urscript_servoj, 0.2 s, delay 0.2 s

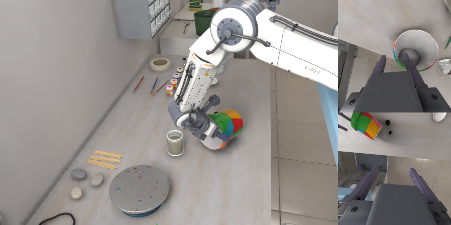R joints 38 0 129 0 51 -38, 504 -358 369, 0 0 -100, 0 -100 0, 80. L joints -18 66 92 56 52 27, 623 -92 101, -37 -57 -74, 84 -55 0, 44. Torso joints 787. Camera 547 680 738, 25 -78 -57, -96 -26 -6
servoj([0.6594, -0.0080, 2.2522, -0.0002, 0.8975, -0.6593]) # right
rq_move(0) # right
servoj([-0.3101, 1.1522, 1.6126, 0.9809, 0.9040, 0.4630]) # left
rq_move(115) # left
set_torso([0.787])

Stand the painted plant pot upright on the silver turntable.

servoj([-0.3713, 1.2297, 1.5874, 1.0668, 0.8585, 0.4195]) # left
